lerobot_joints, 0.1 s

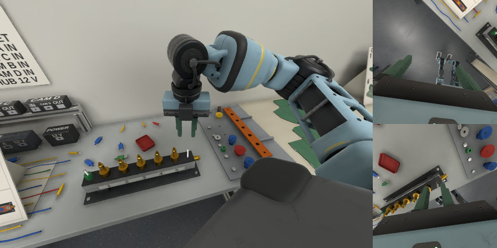R joints 125 56 -79 121 -79 103 -72, 426 -253 151, 0 0 -100, -68 -74 0, 28. L joints 149 58 -82 112 119 -114 61, 399 290 291, 0 0 -100, 0 -100 0, 110. Torso joints 379. Base. Head -40 40. Camera 190 -55 441, 59 -49 -64, -64 -77 0
{"right_j1.pos": 125.2, "right_j2.pos": 56.3, "right_j3.pos": -78.5, "right_j4.pos": 120.6, "right_j5.pos": -78.7, "right_j6.pos": 102.5, "right_j7.pos": -71.6, "right_grip.pos": 25, "left_j1.pos": 148.6, "left_j2.pos": 58.0, "left_j3.pos": -81.9, "left_j4.pos": 111.6, "left_j5.pos": 118.8, "left_j6.pos": -113.6, "left_j7.pos": 61.0, "left_grip.pos": 100, "t1.pos": 378.8, "forward.pos": 0.0, "left.pos": 0.0, "turn_left.pos": 0.0, "pan.pos": -39.9, "tilt.pos": 40.0}

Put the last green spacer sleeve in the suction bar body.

{"right_j1.pos": 123.6, "right_j2.pos": 65.8, "right_j3.pos": -77.4, "right_j4.pos": 123.8, "right_j5.pos": -79.0, "right_j6.pos": 103.0, "right_j7.pos": -82.1, "right_grip.pos": 25, "left_j1.pos": 148.1, "left_j2.pos": 58.2, "left_j3.pos": -82.2, "left_j4.pos": 112.0, "left_j5.pos": 118.5, "left_j6.pos": -113.2, "left_j7.pos": 61.0, "left_grip.pos": 100, "t1.pos": 382.4, "forward.pos": 0.0, "left.pos": 0.1, "turn_left.pos": 0.0, "pan.pos": -39.8, "tilt.pos": 40.0}
